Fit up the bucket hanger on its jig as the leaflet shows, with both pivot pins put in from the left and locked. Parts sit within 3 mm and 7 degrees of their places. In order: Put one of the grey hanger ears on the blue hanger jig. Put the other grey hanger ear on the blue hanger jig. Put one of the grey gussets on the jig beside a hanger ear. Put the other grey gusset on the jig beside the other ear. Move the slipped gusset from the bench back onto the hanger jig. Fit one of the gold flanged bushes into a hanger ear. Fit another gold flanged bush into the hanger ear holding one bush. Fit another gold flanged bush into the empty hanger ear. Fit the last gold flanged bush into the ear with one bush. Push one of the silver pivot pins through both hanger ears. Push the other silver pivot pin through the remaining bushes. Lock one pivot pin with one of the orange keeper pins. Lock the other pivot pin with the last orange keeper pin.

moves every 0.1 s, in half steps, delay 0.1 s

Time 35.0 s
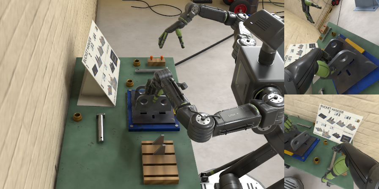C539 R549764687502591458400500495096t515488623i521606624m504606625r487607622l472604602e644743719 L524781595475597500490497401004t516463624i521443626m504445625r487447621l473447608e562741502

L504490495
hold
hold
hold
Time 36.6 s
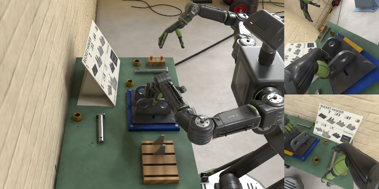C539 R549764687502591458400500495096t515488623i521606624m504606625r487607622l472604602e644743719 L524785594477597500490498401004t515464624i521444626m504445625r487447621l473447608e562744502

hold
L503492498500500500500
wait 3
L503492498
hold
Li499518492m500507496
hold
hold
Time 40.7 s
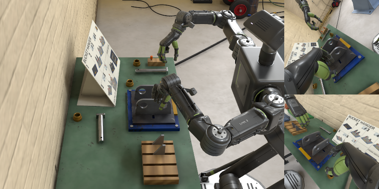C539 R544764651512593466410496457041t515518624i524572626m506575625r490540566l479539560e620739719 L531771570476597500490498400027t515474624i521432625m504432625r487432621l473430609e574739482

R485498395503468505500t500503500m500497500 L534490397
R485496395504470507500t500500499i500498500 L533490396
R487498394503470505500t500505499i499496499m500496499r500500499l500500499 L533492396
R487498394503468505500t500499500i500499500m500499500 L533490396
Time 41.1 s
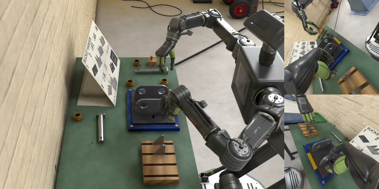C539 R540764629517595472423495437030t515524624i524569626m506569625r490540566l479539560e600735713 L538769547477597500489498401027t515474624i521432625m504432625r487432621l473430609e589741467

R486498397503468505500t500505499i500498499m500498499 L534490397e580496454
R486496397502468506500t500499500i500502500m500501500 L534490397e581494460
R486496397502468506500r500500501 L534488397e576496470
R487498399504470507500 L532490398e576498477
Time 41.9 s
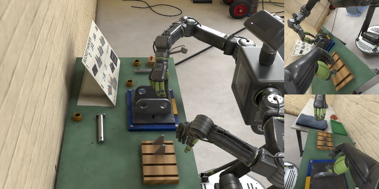C539 R534765584520597488463496407028t515525624i523568625m506568625r490540566l479539559e563732680 L552766502477597501489498401027t515474624i521432625m504432625r487432621l473430609e623740453

R488534408502472506500 L531490411
R489542409503472505500 L524492427
R489546412503472505500e477522394 L516494451
R490548414503472505500e485522388 L507496481
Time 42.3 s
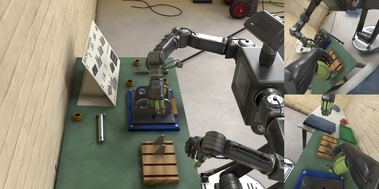C539 R530773563519598495485498401028t515525624i523568625m506568625r490540566l479539559e554736657 L558764482477597501489498401027t515474624i521432625m504432625r487432621l473430609e633739452

R491542423502476506500e492524396
R493534438500480504500e499518410 L502496503498498501500
R496520460499488503500e503510438
R501510483501496502500
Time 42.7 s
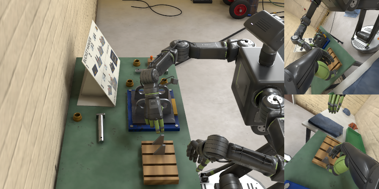C539 R528782546517599500504500400028t515525624i523568625m506568625r490540566l479539559e552740635 L559763479477597500490498401027t515474624i521432625m504432625r487432621l473430609e634739452

hold
hold
R500498504498500501500
hold
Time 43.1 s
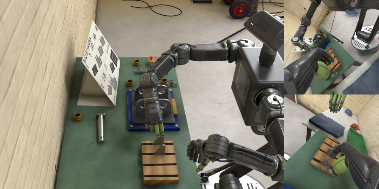C539 R527784543516599501506500400028t515525624i523568625m506568625r490540566l479539559e553741631 L559763479477597500490498401027t515474624i521432625m504432625r487432621l473430609e634739452

hold
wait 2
L502498503
R503496505 L502498506
L502498506
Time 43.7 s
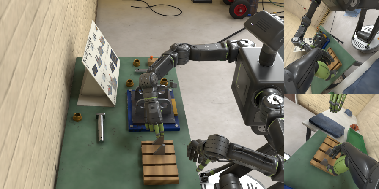C539 R527784543516599501506500400028t515525624i523568625m506568625r490540566l479539559e553741632 L559764479477597500490498401027t515474624i521432625m504432625r487432621l473430609e634739452

hold
R502498503
hold
hold
R502506499
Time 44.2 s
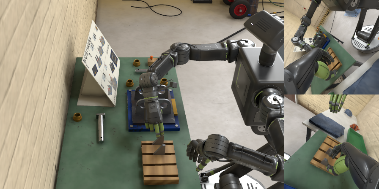C539 R527784544516599501506500400028t515525624i523568625m506568625r490540566l479539559e553741632 L559764479477597500490498401027t515474624i521432625m504432625r487432621l473430609e634739452

R502518499503500501500
R502532499
R502540499
R503542501
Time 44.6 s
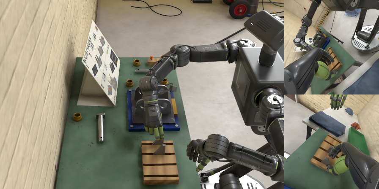C539 R527789543516599502506501400028t515525624i523568625m506568625r490540566l479539559e553743631 L559764479477597500490498401027t515474624i521432625m504432625r487432621l473430609e634739452

R501540502
R502530503
R504518502
hold
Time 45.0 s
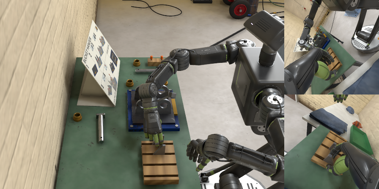C539 R527797543516599502506501400028t515525624i523568625m506568625r490540566l479539559e553749631 L559764479477597500490498401027t515474624i521432625m504432625r487432621l473430609e634739452

R501500502
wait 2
Rt500503500i500497500m500496500
Ri500496500
Rm500496500
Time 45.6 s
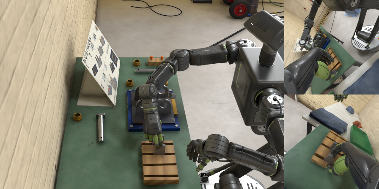C539 R527798543516599502506501400027t515526624i523568625m506567625r490540566l479539559e553749631 L559764479477597500490498401027t515474624i521432625m504432625r487432621l473430609e634739452

Rt500503500i500496500m500496500
Ri500496500m500496500
Rt500503500i500496500m500496500
Rt500503500i500496500m500496500
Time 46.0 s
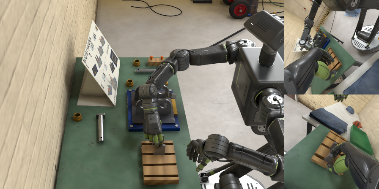C539 R527798543516599502506501400017t515529624i523562625m506561625r490540566l479539559e553749631 L559764479477597500490498401027t515474624i521432625m504432625r487432621l473430609e634739452

Ri500496500m500496500
Rt500503500i500496500m500495500
Ri500496500m501500500
Rt500503501i500495500m500501500
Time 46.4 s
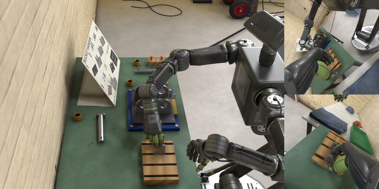C539 R527798543516599502506501400010t515532624i523558625m506557626r490540566l479539559e553749631 L559764479477597500490498401027t515474624i521432625m504432625r487432621l473430609e634739452

Rt500503501i500501500
Rt500502499i500498499m500497499r500500499
Rt501509496i499494497m500493497r500500498l500500498
Rt501516494i498489496m499490496r500500497
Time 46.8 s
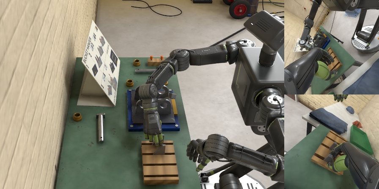C539 R527798543516599502506501400008t515535625i524558626m506558625r490540566l479539559e553749631 L559764479477597500490498401027t515474624i521432625m504432625r487432621l473430609e634739452

Rt501517494r500500497l501500497
Rm499491496r500500497
Rt502517494r500500497l501501498
Rr500500497l500500498
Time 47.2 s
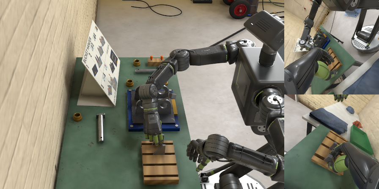C539 R527798543516599502506501400005t515536624i524556625m506556625r490540563l479539556e553749631 L559764479477597500490498401027t515474624i521432625m504432625r487432621l473430609e634739452

Rr500500497l500500498
hold
R502496503i498490496r500501497l500501498
R502484503
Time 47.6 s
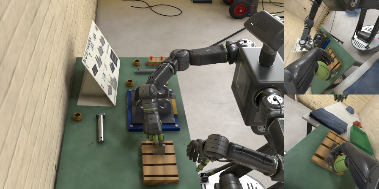C539 R527798543516599502506501400005t515536624i524556625m506556625r490540559l479540554e553749631 L559764479477597500490498401027t515474624i521432625m504432625r487432621l473430609e634739452

R502470503500502500500
R500450512500506500500r500501499l500501499e497468509
R501434523498508501500e495456529
R499422546498516501500e495452555
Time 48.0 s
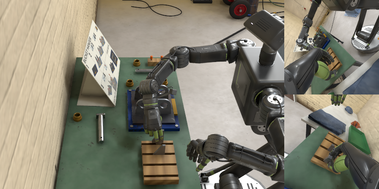C539 R527791544516599502503501400005t515535624i524555625m506556625r490541557l478541552e553746632 L559764479477597500490498401027t515474624i521432625m504432625r487432621l473430609e634739452

R499418565500526500500r499501499
R497412573500530500500
R498420575502530499500
R495426577500532500500
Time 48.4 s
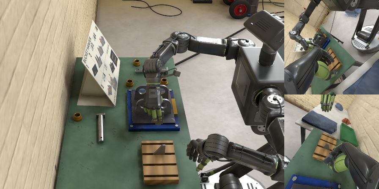C539 R526774558515599498484501401005t515535624i524555625m506556625r490542556l478542551e553735648 L559764480477597500490498401027t515474624i521432625m504432625r487432621l473430609e634739452

R495436581499534498500e524454577
R498452585499536498500
R498466585500536500500
R496482586502534499500
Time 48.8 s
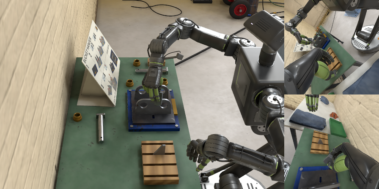C539 R525762575514599493458500409005t515535624i524555625m506556625r490542556l478542551e558726666 L559764479477597500490498401027t515474624i521432625m504432625r487432621l473430609e634739452

R496490586502534499500
R496496586500536500500
R496496586500536500500e544490565
R498496585500534500500e545490559
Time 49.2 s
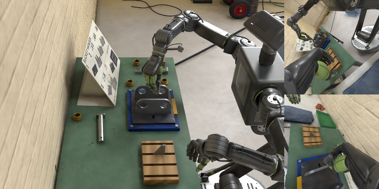C539 R524760594512599490435500424005t515535624i524555625m506556625r490542556l478542551e566724683 L559764479477597500490498401027t515474624i521432625m504432625r487432621l473430609e634739452

R498496585500534500500e547494555
R497502588502536499500
R496506586502536499500
R498516585500536500500
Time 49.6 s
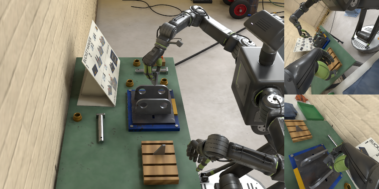C539 R523761612509599487417500444005t515535624i524555625m506556625r490542556l478542551e577723695 L559764479477597500490498401027t515474624i521432625m504432625r487432621l473430609e634739452

R498528585500536500500
R496544586500534500500
R498556585500534500500
R498566582502534499500
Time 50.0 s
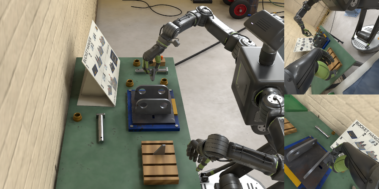C539 R521769630505599485405500469005t515535624i524555625m506556625r490542556l478542551e587728705 L559764479477597500490498401027t515474624i521432625m504432625r487432621l473430609e634739452

R498568578500532500500e540522524
R497558566500528500500
R500544552501522502500
R501526531501512502500
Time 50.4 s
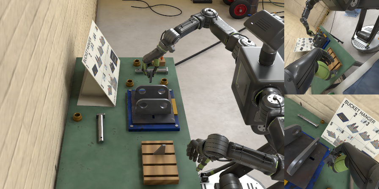C539 R520783646502599484400500491005t515535624i524555625m506556625r490542556l478542551e596733711 L559764480477597500490498401027t515474624i521432625m504432625r487432621l473430609e634739452

R502506511500504500500
hold
hold
hold
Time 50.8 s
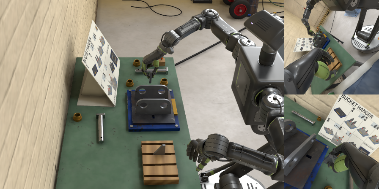C539 R520785648501599484400500495005t515535624i524555625m506556625r490542556l478542551e598735712 L559764480477597500490498401027t515474624i521432625m504432625r487432621l473430609e634739452

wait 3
Rt502518493i498491497r500501499l500500499
R500498500
hold
hold
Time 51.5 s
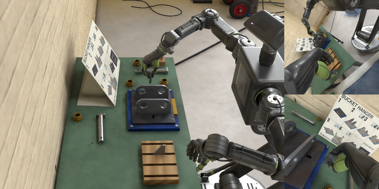C539 R520785648501599484400500495005t515536624i524556625m506556625r490543556l478542551e598735712 L559764480477597500490498401027t515474624i521432625m504432625r487432621l473430609e634739452

hold
R504500483
R506502465501500497500
R506504451
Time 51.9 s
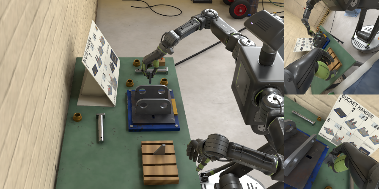C539 R520786647501599484400500495005t515536624i524556625m506556625r490543555l478542551e597735712 L559764480477597500490498401027t515474624i521432625m504432625r487432621l473430609e634739452

R505506442500500496500
R505506437
R505506442498500497500
R507508460
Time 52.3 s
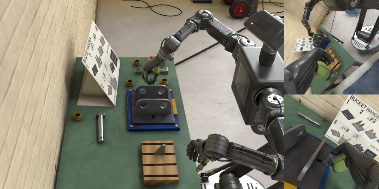C539 R521787635504599484400503495005t515536624i524556625m506556625r490543555l478542551e588734707 L559764479477597500490498401027t515474624i521432625m504432625r487432621l473430609e634739452

R506508480499500498500e484492486
R505504492e490496492
Re495500496
hold
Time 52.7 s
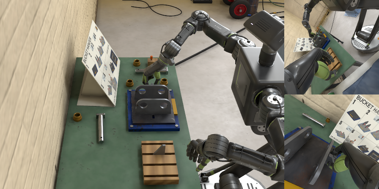C539 R522789628505598483400505494005t515536624i524556625m506556625r490543555l478542551e584734703 L559764479477597500490498401027t515474624i521432625m504432625r487432621l473430609e634739452

hold
hold
Ri497490496
hold
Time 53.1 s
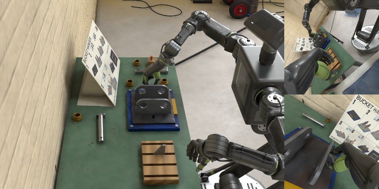C539 R522789628505598483400505495005t515536624i524556625m506556625r490543555l478542551e584734703 L559764479477597500490498401027t515474624i521432625m504432625r487432621l473430609e634738452

R501498502
R500500500
R501504497
R502506499
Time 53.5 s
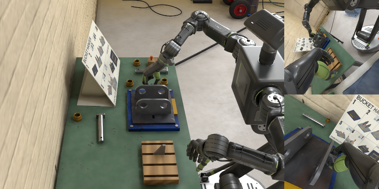C539 R522790628505598483400504495005t515536624i522556626m506556625r490543555l478542551e584734703 L559764479477597500490498401027t515474624i521432625m504432625r487432621l473430609e634738452

R503508501
R501508502
R501508502
R504508502
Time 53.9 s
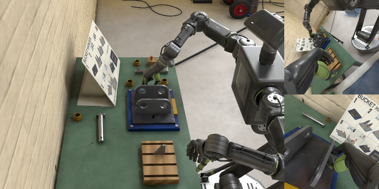C539 R521792628505598483400504495005t515536623i522556626m506556625r490543555l478542551e583735703 L559764479477597500490498401027t515474624i521432625m504432625r487432621l473430609e634738452

R501496502500500500500
R503496501
hold
hold
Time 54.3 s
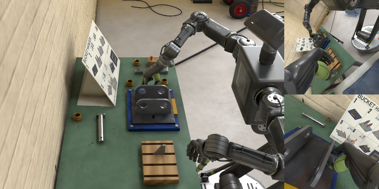C539 R521792628505598483400504495005t515536623i522556626m506556625r490543555l478542551e583735703 L559764479477597500490498401027t515474624i521432625m504432625r487432621l473430609e634738452

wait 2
R504498502
R504500502t501516494
R503504501
R503508501
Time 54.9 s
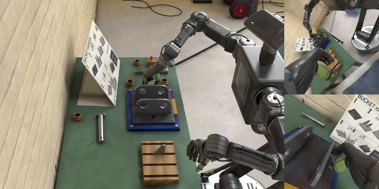C539 R521792628505598483400504494005t515536623i522556626m506556625r490543555l478542551e583735703 L559764479477597500490498401027t515474624i521432625m504432625r487432621l473430609e634738452

R503510501
R501498502500500500500
hold
hold
